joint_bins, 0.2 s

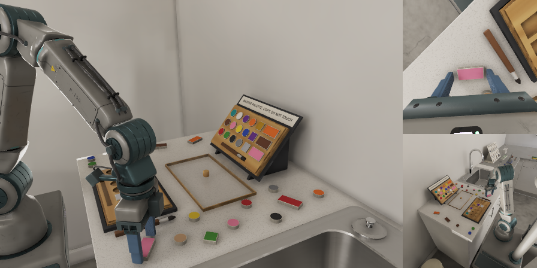R joints 14 15 -40 116 12 53 -26, 335 -311 22, 0 0 -100, 56 83 0, 68. Torso joints 430. Base. Camera 248 -816 447, 38 85 -36, 91 -42 -4

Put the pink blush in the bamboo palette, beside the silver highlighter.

128 129 128 129 129 127 127 158 128 128 128 128
